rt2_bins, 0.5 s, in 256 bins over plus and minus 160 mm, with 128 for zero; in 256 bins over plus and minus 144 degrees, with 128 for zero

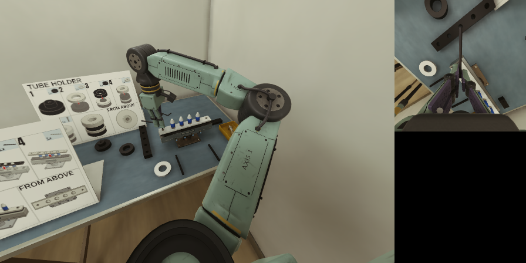R 696 9 140, 0 0 -100, 89 -46 0, 4. Base. Head -16 43. Camera 235 -23 494, 70 -20 -68, -28 -96 0

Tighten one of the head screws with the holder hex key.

0 129 127 128 128 128 111 255 128 128 128 128 128
